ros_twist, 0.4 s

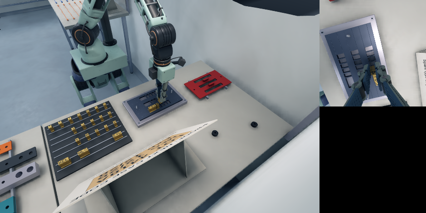R 489 151 81, 0 0 -100, 100 0 0, 13. Base. Camera 920 -140 618, -54 36 -76, 54 84 1

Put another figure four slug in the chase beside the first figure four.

twist: {linear: {x: -0.001, y: 0.004, z: -0.048}, angular: {x: 0.00, y: 0.00, z: 0.00}}
gripper: {position: 0.011}
cmd_vel: {linear: {x: 0.000, y: 0.000}, angular: {z: 0.000}}
